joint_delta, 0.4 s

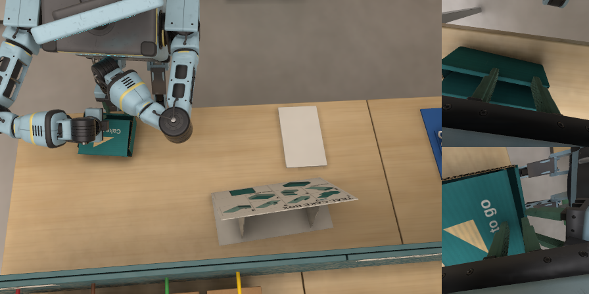R joints 109 21 -83 110 112 -97 2, 321 -40 851, -54 1 -84, -84 1 54, 22. L joints 115 3 -95 137 72 -99 132, 261 -2 821, 22 0 -98, 2 100 0, 56. Torso joints 333. Base. Camera 904 338 2090, -37 4 -93, -2 100 5

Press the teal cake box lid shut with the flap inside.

R491501495513491508508499 L495503492496493507495500 B500500500
